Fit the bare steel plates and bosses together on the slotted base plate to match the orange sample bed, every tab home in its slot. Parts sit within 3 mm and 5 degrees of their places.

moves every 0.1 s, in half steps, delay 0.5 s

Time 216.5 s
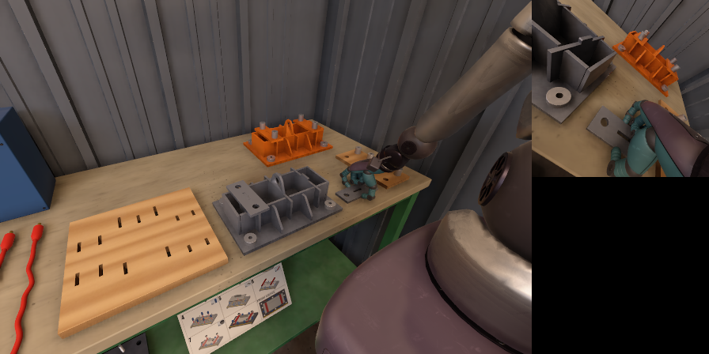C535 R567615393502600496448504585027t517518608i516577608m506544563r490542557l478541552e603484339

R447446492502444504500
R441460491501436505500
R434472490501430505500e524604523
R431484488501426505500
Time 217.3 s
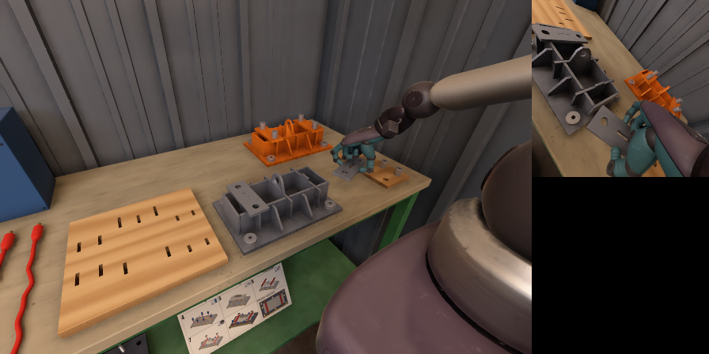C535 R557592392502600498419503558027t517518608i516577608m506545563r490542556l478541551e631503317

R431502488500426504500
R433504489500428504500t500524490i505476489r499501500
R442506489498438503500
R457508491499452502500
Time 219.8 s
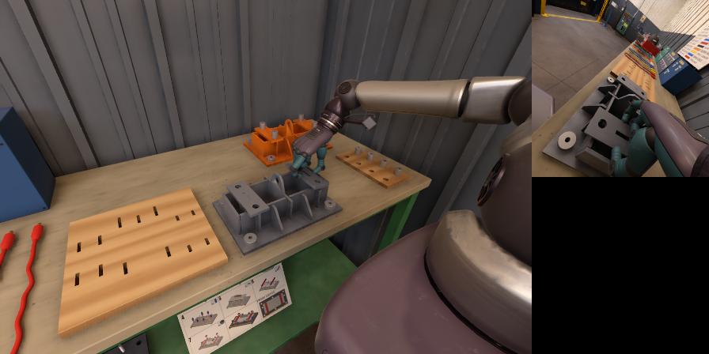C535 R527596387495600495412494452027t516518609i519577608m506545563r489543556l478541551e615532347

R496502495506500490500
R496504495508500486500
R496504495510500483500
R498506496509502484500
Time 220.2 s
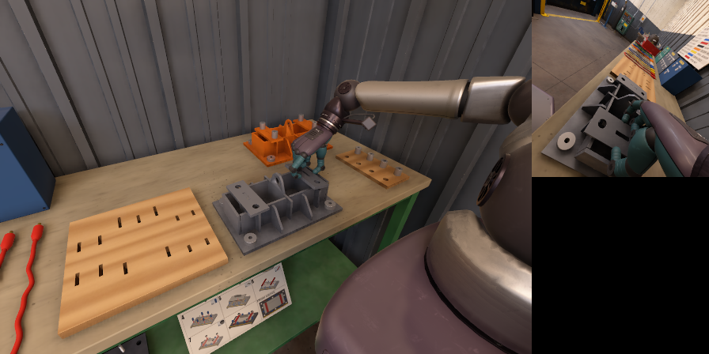C535 R527596387495600495412494452027t517518609i519576608m506545563r489543556l478541551e614532347

R499506497508502486500
R499506497505502491500
hold
hold
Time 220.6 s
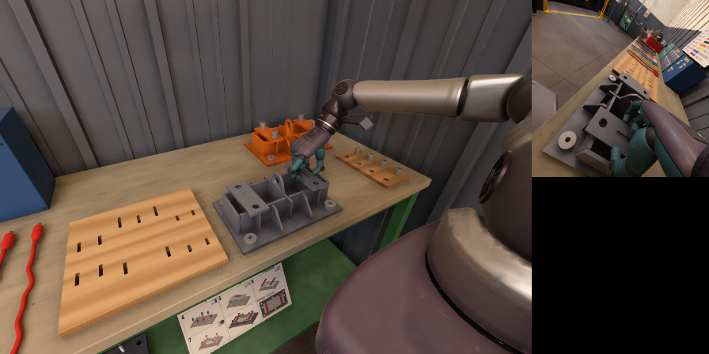C535 R526597387500600498412499452027t517518609i517576608m506545563r489543556l478541551e614531348

hold
R499496497500500500500
hold
hold
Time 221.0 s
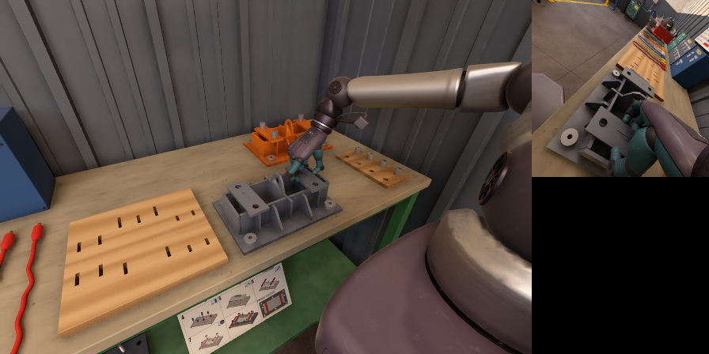C535 R526598387509600503413509452027t517518608i517577608m506545563r489543556l478541551e612526349

hold
R499496497500500500500
hold
hold
hold
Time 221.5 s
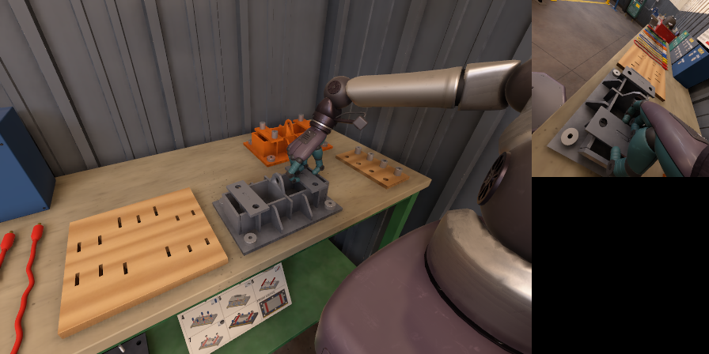C535 R526598387510599503413510452027t517518609i517576608m506545563r489543556l478541551e612525349

R501502498500502500500t502518494i502483494
R502506497t500505499i500495499
R502504497t500499500i500501500
R501500498t499497500i500504501
R501486498t500494502i500506505m500500501
R503472499500502500500t499500501i500496501m500499511r501497510l501498508
R512462503499506502500t500514497i501483493m500499509r501498507l501498506
R528462507499512502500t501525492i503475486m500500503r500500503l501499502
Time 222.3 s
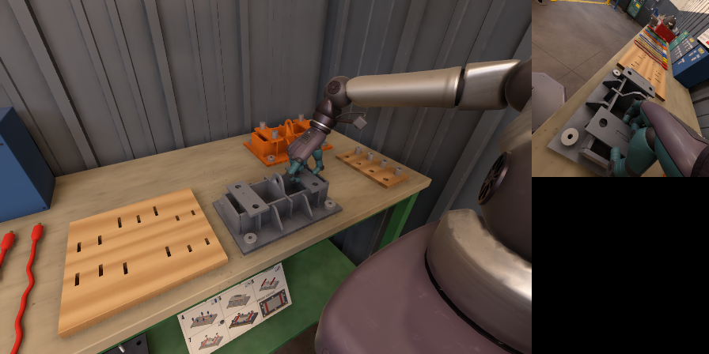C535 R526598387510599503413510452028t517517608i517576608m506545563r489543556l478541551e611525349

R549470515501522503500t501505497i500498499m500500503r500500503l500500503e536490465
R569478521501532503500t500498499i500499503m500500502r500500502l500500502e548496454
R582488526501538503500t500503499i500495501m500500499r500500499l500500499
R591496530499542502500t500498501i499504502m500500501r500500501l500500501
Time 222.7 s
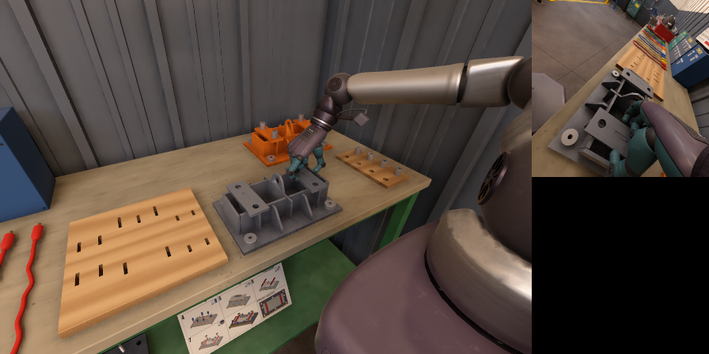C535 R527595387510599503413510453030t516515610i517577610m506543569r490540562l479540556e612524349

R593504531501542503500i499507502m500500502
R594506529501544503500l500500502e545506443
R594508529501544503500
R594510529501544503500t500499500
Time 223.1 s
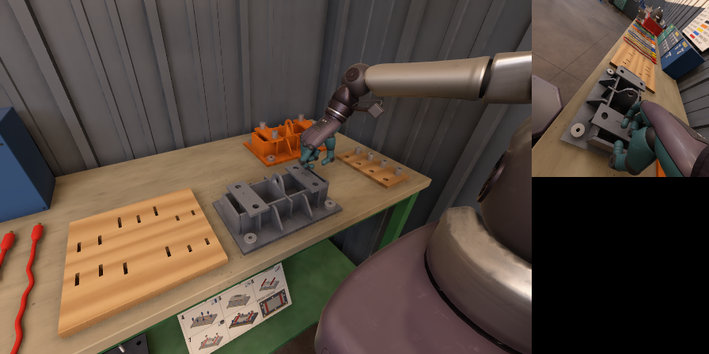C535 R536590390509600501406509466012t517527605i518564606m506543573r490541565l479539559e617522343

R593510531501544503500
R591512530502544504500
R593512531502542504500e526510455
R594512529502542504500e523516460
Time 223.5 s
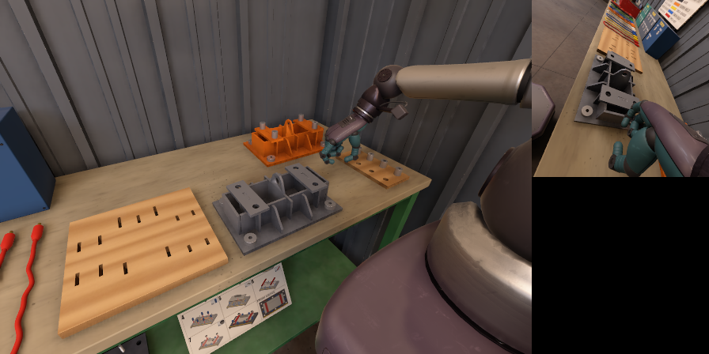C535 R552591396507600499401507491015t517526606i517569607m506543574r490540566l478539560e626521334

R594510529501542503500e520512461
R591510530502544501500e516508468
R591510530503544502500
R591512530503544502500
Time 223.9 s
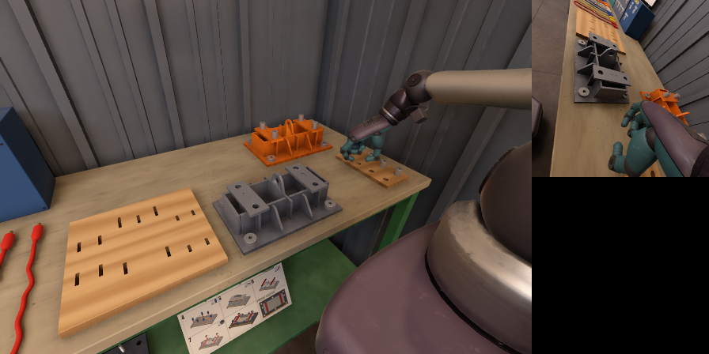C535 R569593402504600498402505519016t517525606i517569607m506543574r490540566l478539560e632522325

R592512528503542502500
R586510527502540501500
R569506521503532499500
R548504516503524499500
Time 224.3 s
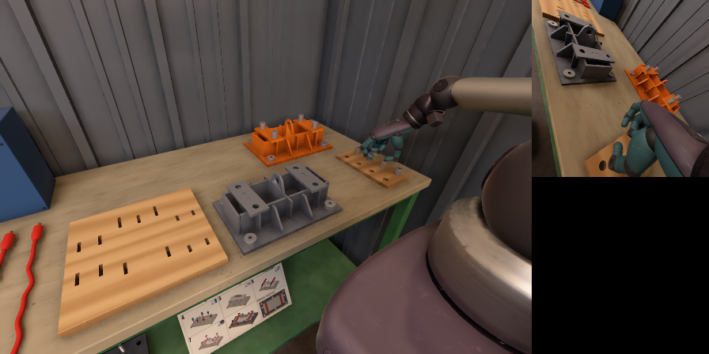C535 R586595407502600498410503544016t517525606i517569607m506543574r490540566l478539560e635524318

R526502508
R511500502
hold
hold
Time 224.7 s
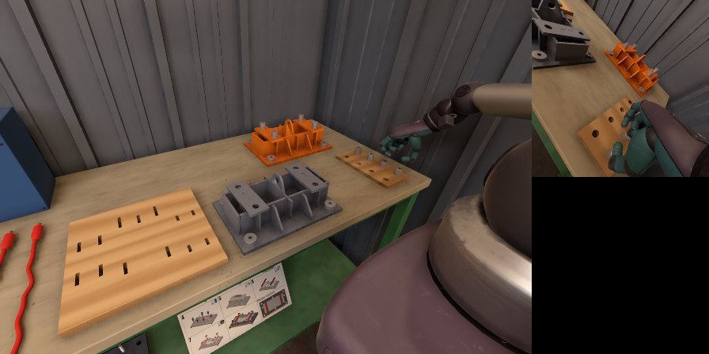C535 R602597413500600499424501565016t517525606i517569607m506543574r490540566l478539560e637525313

hold
hold
hold
hold
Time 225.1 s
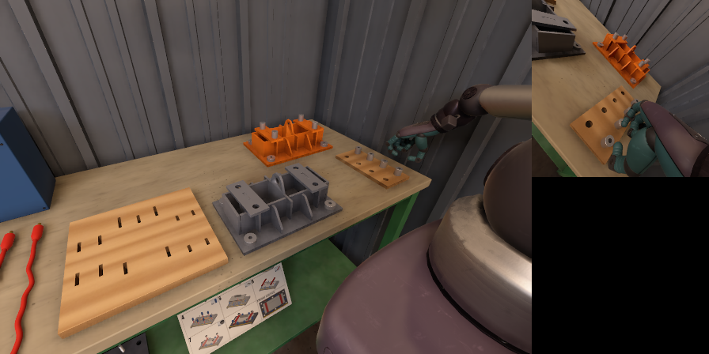C535 R606598414500600500430500571016t517525606i517569607m506543574r490540566l478539560e638524312

R496498500
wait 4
Rt501498504i500504506m500500504
Rt501488513i500515515m499505522
Rt500476517i503527516m498528543
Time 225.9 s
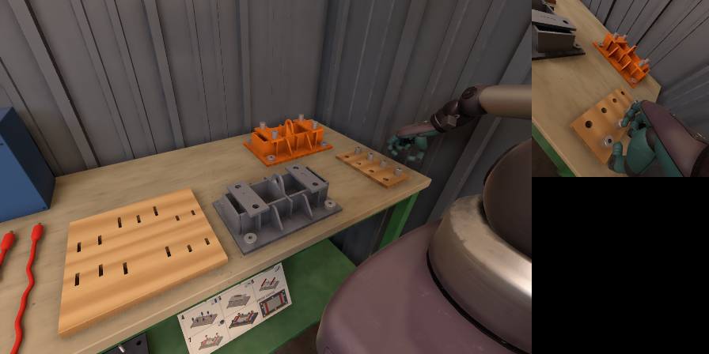C535 R606598415500600500429500571016t517525606i517569607m506543574r490540566l478539560e638524313

Rt498469512i504527509m499552543
Rt499477504i506519502m501554526
Rt498488499m502533506
Rt499495499m501516500
Ri501501500
hold
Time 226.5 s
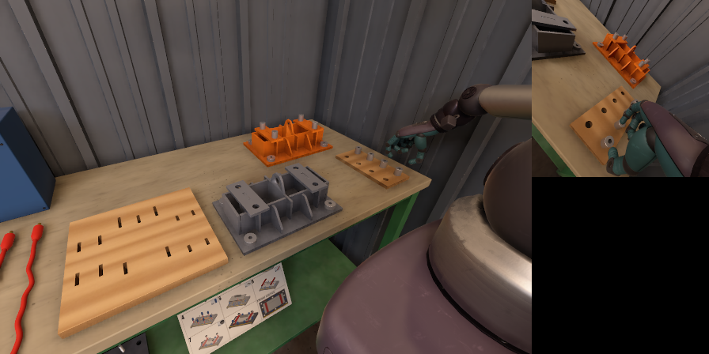C535 R606598415500600500429500571040t518513620i517586623m505550600r490540566l478539560e638524313

hold
Rt500508501i500496501m500495500
Rt500516501i500488501m500488500
Rt500515501i500487501m500488500
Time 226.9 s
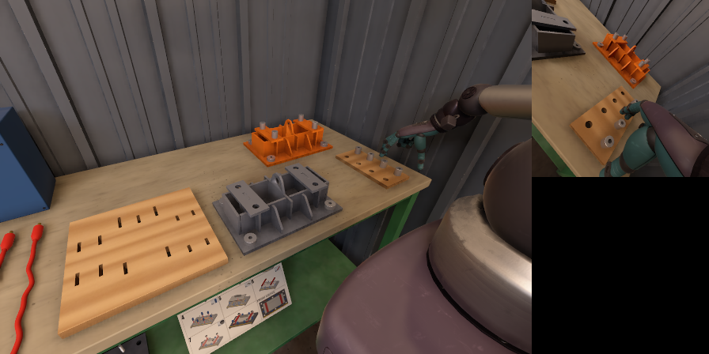C535 R606598415500600500429500571096t515489623i523605624m506603625r490540566l478539560e638524313

Rt500512500i500489500m500488500
Rt499513500i500489500m500488500
Rt499514500i500489500m500488500
Rt500513500i500489500m501488500
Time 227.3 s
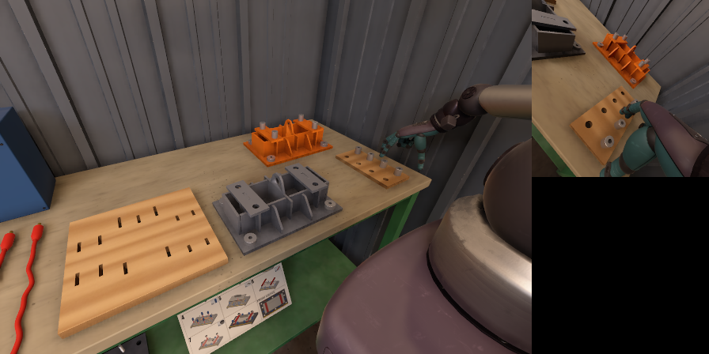C535 R606598415500600500429500571095t515493624i524603625m506603625r490540566l478539560e638524313

Rt500510500i500489500m501488500
Rt500507500i500488500m500488500
Rt500501499i500498499m500498499
Rt500501500i500496500m500497500
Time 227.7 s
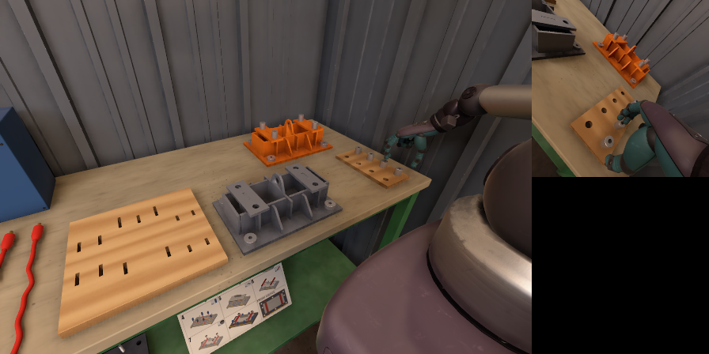C535 R606598415500600500429500571060t515511624i523586626m506587626r490540566l478539560e638524313

Rt500502499i500497499m500497499
Rt501509499i500493499m500494499r500500498l501500498
Rt500501500i500499500m500499500r499500500l501500500
Rt500505499i500498500m500498500r500500499l500500499
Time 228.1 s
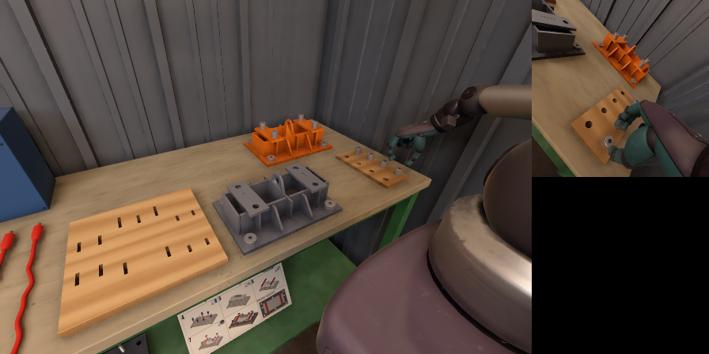C535 R606598415500600500429500571033t515523625i523572626m506572626r490540566l478539560e638524313

R498510499t500497501i500501501m500501501r500500501l500500501e501516498
R498522499t500497501e501522498
R499536497r500500501
R499540497t500504500i500495500m500495500
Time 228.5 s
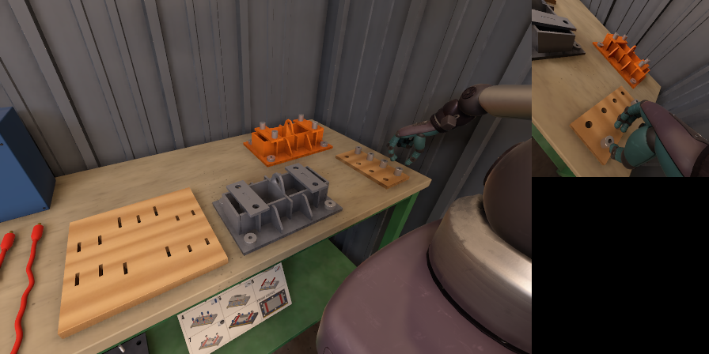C535 R606598415500600500429500571024t515528624i524567625m506568624r490540565l479539559e638524313

R498540499i500494500
R498530499t500505500i500494500m500495500
R498518499t500499500i500494500m500495500
R498508499500502500500i500494500m500495500
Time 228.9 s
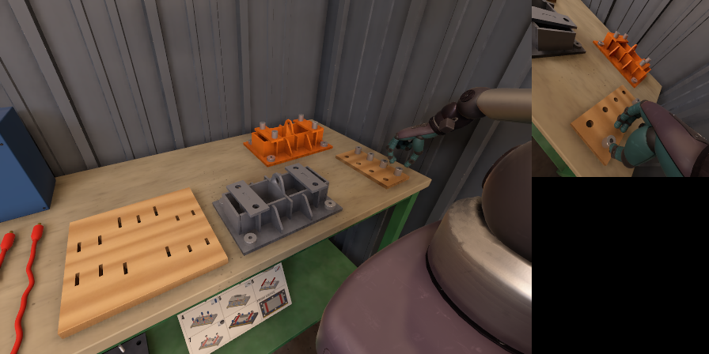C535 R606600415500600500430500571027t515526624i524568626m506569625r490540566l479539559e638526313

R498502499i500494500m500495500
R498500499500500500500i500499500m500495500
Rt500502500i500498499m500499500
Rt500508498i499496498m500498498l500500499
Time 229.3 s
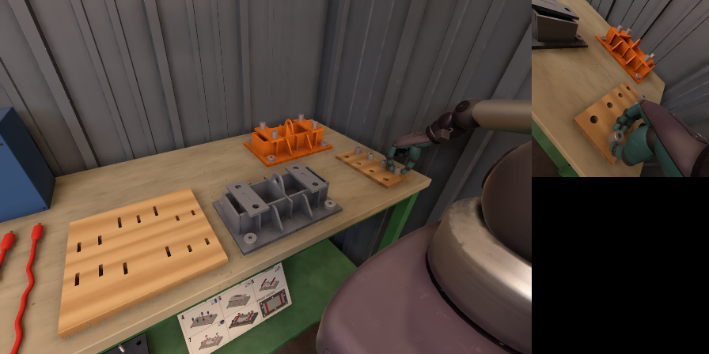C535 R606607415500600500430500571018t515529625i524562626m506563625r490540566l479539560e637530313

Rt501513497i499493498m499496497r500500497l500500497
R499496497l501500497
R499484497r500500497
R497470498r500500497l501501498
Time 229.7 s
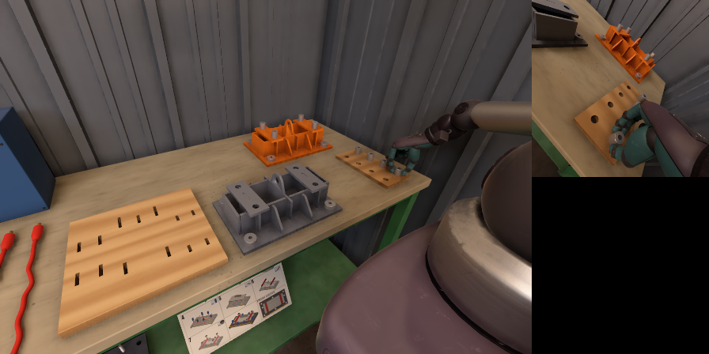C535 R606607415500600500430500571017t515526625i524558626m507558626r490540566l479539560e637530314

R487460495t502511497i498493497m500495498l500500498
R473454491501498498500r500500497l500500498
R450452483504494498500t502513497i498492497r500500497l500500498e502464489
R426452476504490498500t502514496m500494498l500501498e500462493
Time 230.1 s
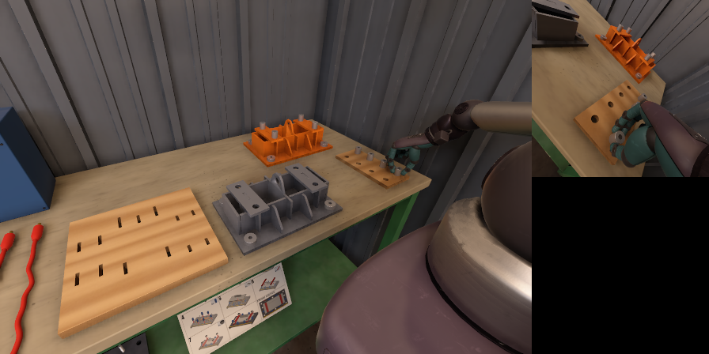C535 R606607415500600500430500571014t514528624i524557626m506558625r490540563l479539557e637531314

R403456467504488498500t503515496i498491497r500501497l500501498e498456492
R389460464505486496500l500501498e492448502
R380464460505486496500e487442506
R376468458505486496500r499501499l500501499e482442515
